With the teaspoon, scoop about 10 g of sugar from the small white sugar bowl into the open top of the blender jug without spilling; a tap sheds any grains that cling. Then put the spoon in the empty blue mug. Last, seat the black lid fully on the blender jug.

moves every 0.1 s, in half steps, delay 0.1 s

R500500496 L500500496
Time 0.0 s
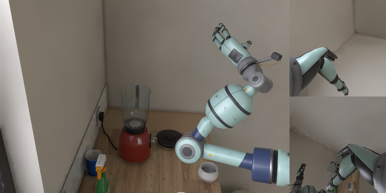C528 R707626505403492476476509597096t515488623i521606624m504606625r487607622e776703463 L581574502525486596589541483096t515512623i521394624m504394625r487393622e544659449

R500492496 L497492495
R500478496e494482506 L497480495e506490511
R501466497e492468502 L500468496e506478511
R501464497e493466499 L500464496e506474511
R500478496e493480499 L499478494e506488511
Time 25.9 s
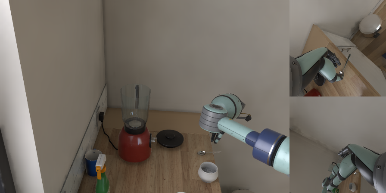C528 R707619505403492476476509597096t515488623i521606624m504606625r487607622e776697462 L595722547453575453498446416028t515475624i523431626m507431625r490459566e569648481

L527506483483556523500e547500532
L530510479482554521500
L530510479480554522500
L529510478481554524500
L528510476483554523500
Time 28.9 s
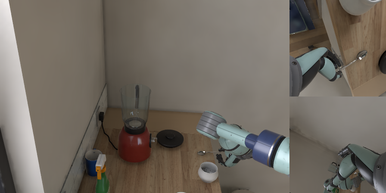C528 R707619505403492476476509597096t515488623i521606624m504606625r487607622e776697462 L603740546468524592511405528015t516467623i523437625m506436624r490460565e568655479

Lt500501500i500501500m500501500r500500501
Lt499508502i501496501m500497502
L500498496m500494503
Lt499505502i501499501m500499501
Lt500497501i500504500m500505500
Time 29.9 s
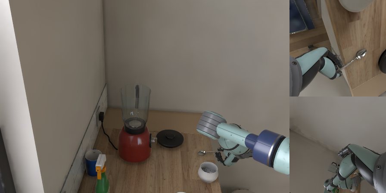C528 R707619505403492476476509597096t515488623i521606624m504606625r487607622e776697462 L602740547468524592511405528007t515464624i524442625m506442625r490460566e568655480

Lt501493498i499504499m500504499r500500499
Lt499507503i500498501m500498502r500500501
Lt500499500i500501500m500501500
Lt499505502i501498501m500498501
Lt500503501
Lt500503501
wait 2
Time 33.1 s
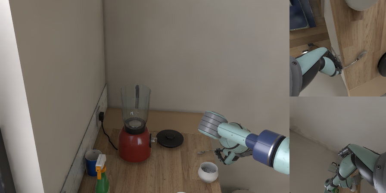C528 R707619505403492476476509597096t515488623i521606624m504606625r487607622e776697462 L602741549461524589507404529000t515458625i524448626m506447625r490459566e569656481

Lt501489497m500504498r500500497
Lt501488496i498506498m500505498
Lt501491497i498504498m499503498
Lt501500498i500495500m500497499r500500501
Lt500510500i501491500m500491500r500500502
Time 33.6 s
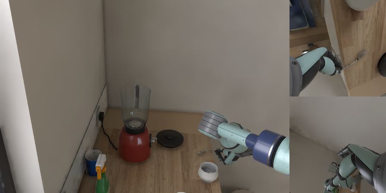C528 R707619505403492476476509597096t515488623i521606624m504606625r487607622e776697462 L602741549461524589507404529000t515456624i523449626m506448625r490459563e569656481

Lt500514500i501489500m500489501r500500503
Li500491500m500492501
hold
hold
hold
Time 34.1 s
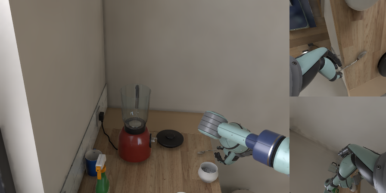C528 R707619505403492476476509597096t515488623i521606624m504606625r487607622e776697462 L602741549461524589507404529017t515469624i524437626m506437625r490459566e569656481

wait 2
L497496499489496497500
L497494504481492494500
L499492507478492493500
L499494507476492493500
L498494505477490492500
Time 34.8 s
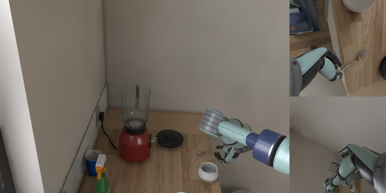C528 R707619505403492476476509597096t515488623i521606624m504606625r487607622e776697462 L601741550459533585503407538018t515470624i524437626m506437625r490459566e570653482

L499494503481492494500
L500494500487496498500
L499496498
hold
hold
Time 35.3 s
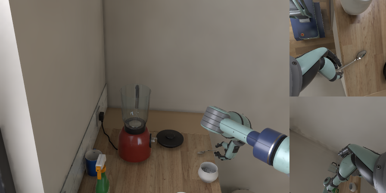C528 R707619505403492476476509597096t515488623i521606624m504606625r487607622e776697462 L601740551456549575495415553018t515470624i524437626m506437625r490459566e572651483

hold
hold
L498500496
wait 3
L498498496501504497500t500497500i500505500m500504500
L496498497502506495500t500496500
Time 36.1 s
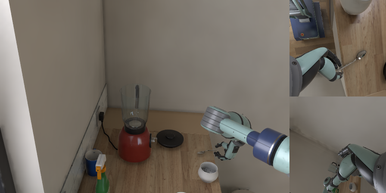C528 R707619505403492476476509597096t515488623i521606624m504606625r487607622e776697462 L601740551456549575495415552018t515470624i524437626m506437625r490459566e572651483

L498498496500506496500m500504500
Lt501492498i499505498m500504498r500500499
L500498496500500500500t500500501i500501500m500501500r500501500
Lt500499500i500501500m500502500
Lt501492497i499504498m500505498r500500498
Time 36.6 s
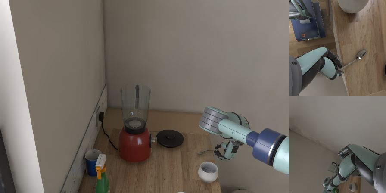C528 R707619505403492476476509597096t515488623i521606624m504606625r487607622e776697462 L601740551460550577495415552006t515464624i524443625m506442625r490460566e570651482

L498498496t500499500i500502500m500502500r500499500
Lt500498501i500504501m500504501
Li501501501r500500501
Lt500498501i500505500m500504501
Lt500495500m500503500
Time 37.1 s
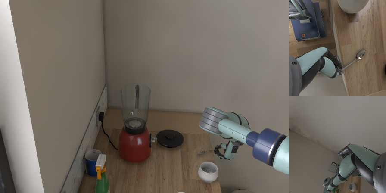C528 R707619505403492476476509597096t515488623i521606624m504606625r487607622e776697462 L600740551460550577495415552000t515462624i524446626m506447626r490459566e570651482

Lt500495498i499504499m500503498
Lt501489496i498506498m499506497r500500497
Lt501483493i498509496m499508495
Lm499508496r500500497
Lt502484494r500500497
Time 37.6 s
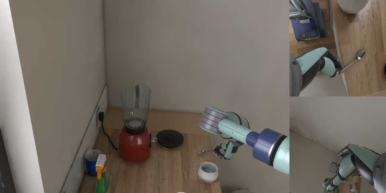C528 R707619505403492476476509597096t515488623i521606624m504606625r487607622e776697462 L600740551460550577495415552000t515457624i524450625m506451624r490460563e570651482

hold
Lt501487495i498505498m500505497
L500498496t501497498i499499499m500498499r500500502
L503496496501498502500t500508501i500491501m500490501r500500504
L504496500500494504500t500512501i499491500m500489501r500500505
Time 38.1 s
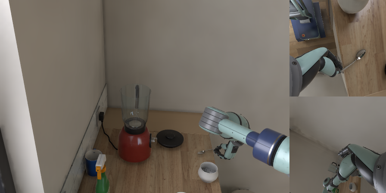C528 R707619505403492476476509597096t515488623i521606624m504606625r487607622e776697462 L601740551460550577495415552000t516457623i524449625m506449624r490460562e570651482

L506496503500492504500i500491500m500491501
L506494503500494504500
L504494500499494503500
hold
hold
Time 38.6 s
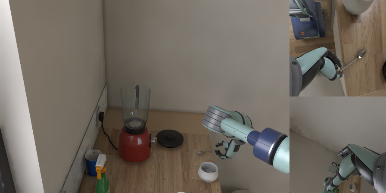C528 R707619505403492476476509597096t515488623i521606624m504606625r487607622e776697462 L602739552454549574494415552014t515468624i524439625m506439625r490460566e573651484

hold
hold
L495502503t500498500i500499500
L491504509t500494499i499501500m500502499r500500499
L493504508t500499500i500500501m500501500r500501500
L496502505i500501500r500501500
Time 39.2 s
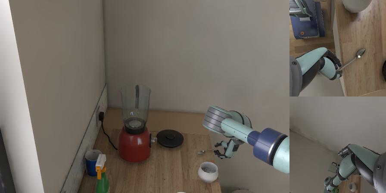C528 R707619505403492476476509597096t515488623i521606624m504606625r487607622e776697462 L601740554453549574494415552011t516465624i524439625m506439625r490460566e574652485

L498500501i500501500r500500501
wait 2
Lt500498500i500501500m500502500
Lt500495500i500504500m500505500
hold
Lt500495500i500505500m500505500
